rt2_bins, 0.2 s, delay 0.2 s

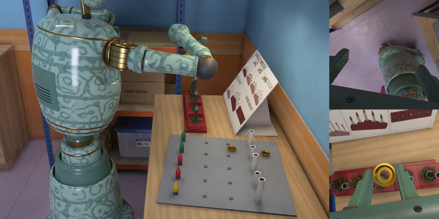R 476 -313 233, 37 -34 -87, -68 -74 0, 35. L 398 261 183, 0 0 -100, 0 -100 0, 110. Base. Camera -768 -1257 849, 65 60 -47, 69 -72 1

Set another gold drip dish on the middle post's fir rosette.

0 129 132 123 128 128 130 187 128 128 128 128 128 128 0 128 128 128
